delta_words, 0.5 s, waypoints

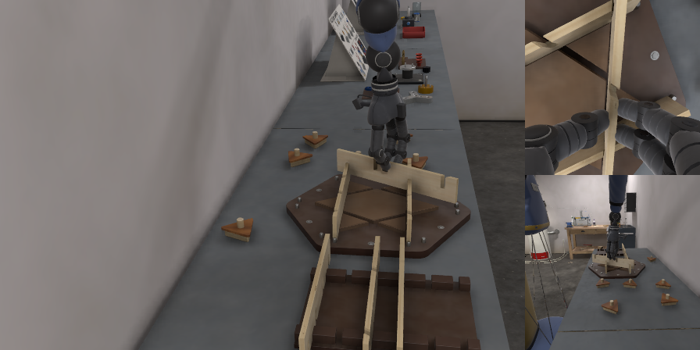R 266 570 1329, 7 100 4, 67 -8 74, 3, tips 0 -13 176, 15 12 177, -15 12 178. Camera 669, -3 40 92, 100 7 0

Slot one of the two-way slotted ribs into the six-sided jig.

R left 1 down 24 tipaway 0 close 3t500524488i500482491m500479490
